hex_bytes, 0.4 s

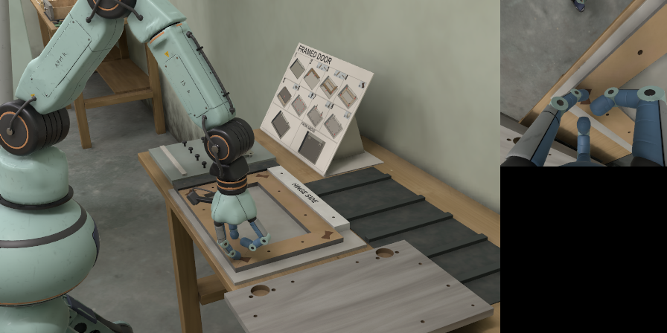R -65 681 1075, -1 100 1, 79 0 61, 10, tips 0 1 146, 16 9 108, -16 9 108. Base. Camera 699, -2 41 91, 100 5 0

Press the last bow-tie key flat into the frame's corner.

7F88057E3800800800EA38007E0811800800800800800800800800800
